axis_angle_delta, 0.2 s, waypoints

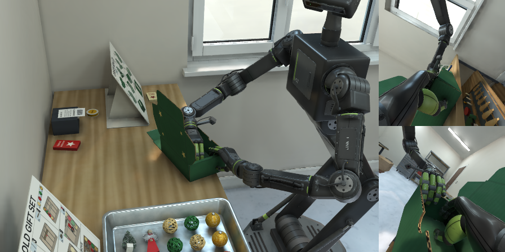R 498 42 835, 2 58 -82, 2 82 58, 33, tips 15 23 124, 21 71 126, 4 71 126, -12 72 121, -28 73 109. L 428 74 842, 44 -54 -72, 4 81 -58, 27, tips 14 -35 122, 20 -94 125, 3 -60 126, -12 -82 122, -26 -99 105. Base. Camera 806 1357 1791, -17 -85 -51, -98 19 2

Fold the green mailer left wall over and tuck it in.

right position: 0.0 0.1 -0.3; gripper: 3.3; thumb: 0.0 0.0 0.0; index: 0.0 0.0 0.0; middle: 0.0 0.0 0.0; ring: 0.0 0.0 0.0; little: 0.0 0.0 0.0
left position: 0.0 0.0 0.0; rotation: -0.58 -0.81 0.04 0.2; gripper: 1.2; thumb: 0.0 -0.5 -0.1; index: 0.0 0.0 0.0; middle: 0.0 0.6 -0.2; ring: 0.0 0.0 0.0; little: 0.0 0.0 0.0
base: 0.0 0.0 0.0
